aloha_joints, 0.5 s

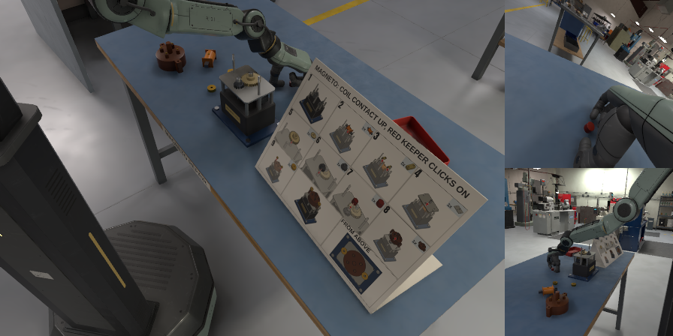R joints 48 24 43 -29 -34 47, 473 -494 -2, 4 -3 -100, 25 -97 4, 27, tips 22 22 128, 23 84 130, 8 52 89, -14 49 79. Torso joints 830. Base. Camera -461 -545 738, 63 12 -77, 17 -99 -2
[0.841, 0.425, 0.744, -0.501, -0.591, 0.822, 0.23, 0.022, 0.022, 0.128, 0.023, 0.084, 0.130, 0.008, 0.052, 0.089, -0.014, 0.049, 0.079, 0.830, 0.000, 0.000, 0.000]

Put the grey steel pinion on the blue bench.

[0.826, 0.345, 1.061, -0.431, -0.833, 0.757, 0.19, 0.022, 0.027, 0.129, 0.023, 0.084, 0.131, 0.008, 0.052, 0.089, -0.014, 0.049, 0.079, 0.830, 0.000, 0.000, 0.000]
